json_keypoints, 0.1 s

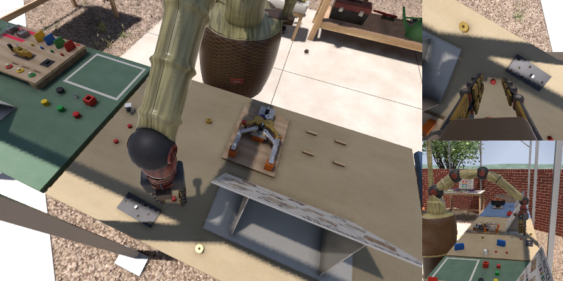R 764 -194 904, 0 0 -100, 19 -98 0, 44. Base. Camera 950 -89 1501, -55 -1 -83, -7 100 4
{"arm": {"points": [764.1, -194.0, 1023.6, 758.3, -162.2, 903.7, 770.6, -225.2, 903.6]}, "base": [0.0, 0.0, 0.000]}

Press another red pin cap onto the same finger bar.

{"arm": {"points": [764.5, -193.3, 1023.7, 758.8, -161.6, 903.7, 771.0, -224.7, 903.7]}, "base": [0.2, 0.1, 0.000]}
